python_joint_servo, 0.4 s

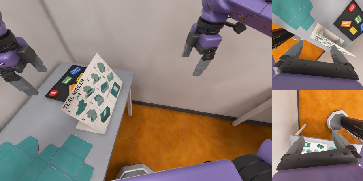R joints 141 59 64 106 -17 -126 -1, 445 -273 442, 1 0 -100, -100 1 -1, 94. L joints 143 58 61 106 -17 -124 -3, 445 273 442, 1 0 -100, 100 1 1, 94. Torso joints 830. Base. Head -9 53. Camera 127 -12 739, 59 -9 -80, -16 -99 0
right.servo_j([2.464, 1.029, 1.109, 1.854, -0.301, -2.192, -0.022])
right.gripper.move(0.094)
left.servo_j([2.502, 1.017, 1.063, 1.854, -0.303, -2.164, -0.045])
left.gripper.move(0.094)
torso.move(0.830)
base.move(0.000, 0.000, 0.000)
head.move(-0.157, 0.924)

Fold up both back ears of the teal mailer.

right.servo_j([2.471, 1.035, 1.109, 1.863, -0.298, -2.195, -0.016])
left.servo_j([2.509, 1.023, 1.063, 1.864, -0.301, -2.167, -0.040])
base.move(0.026, 0.000, 0.000)
